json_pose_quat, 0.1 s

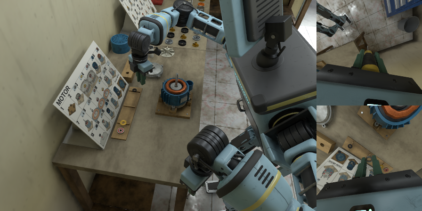R 532 -209 167, 1 0 -100, -58 82 -1, 18. L 393 351 257, 0 0 -100, 77 64 0, 29. Base. Camera 532 641 927, -6 -67 -74, -100 9 1
{"right": {"position": [0.532, -0.209, 0.167], "rotation": [0.003, -0.302, 0.953, -0.002], "gripper": 0.018}, "left": {"position": [0.393, 0.351, 0.257], "rotation": [0.001, -0.422, -0.907, 0.000], "gripper": 0.029}, "base": [0.000, 0.000, 0.000]}

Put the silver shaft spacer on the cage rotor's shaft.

{"right": {"position": [0.494, -0.189, 0.205], "rotation": [0.002, -0.303, 0.953, 0.000], "gripper": 0.000}, "left": {"gripper": 0.000}}
